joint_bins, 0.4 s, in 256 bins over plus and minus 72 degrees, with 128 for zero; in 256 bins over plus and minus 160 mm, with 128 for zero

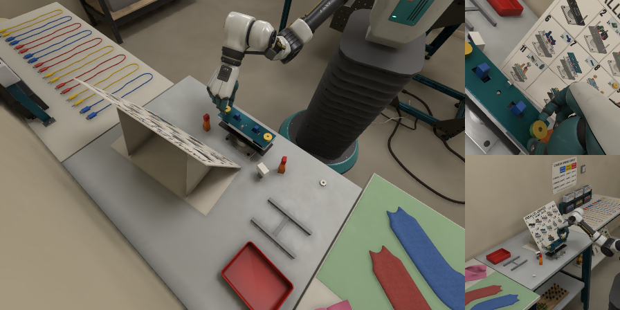R joints 50 29 85 28 -92 -2, 617 -416 110, -1 1 -100, 100 -1 -1, 15, tips 17 26 124, 16 68 125, 6 44 67, -9 40 59, -21 40 54. Torso joints 249. Base. Camera 1039 -203 630, -45 -20 -87, -44 90 2

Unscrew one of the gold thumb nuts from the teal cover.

136 105 111 59 118 193 31 127 131 128 127 126 128 128 128 132 128 128 132 128 127 132 128 128 128 128
